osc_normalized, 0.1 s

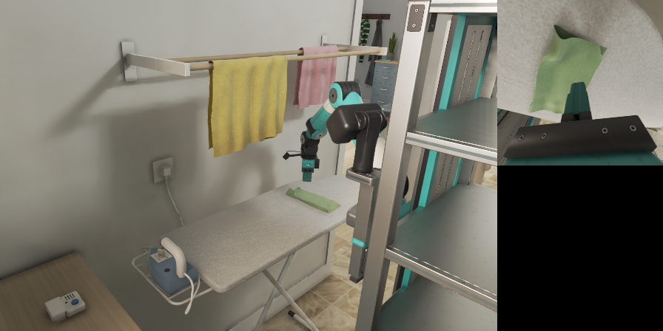R 678 -288 960, 1 -1 -100, 62 -79 2, 0. Camera -253 935 1627, 68 -63 -37, -68 -74 2

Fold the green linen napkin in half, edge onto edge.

[0.049, 0.001, -0.022, -0.005, -0.001, 0.059, 1.00]
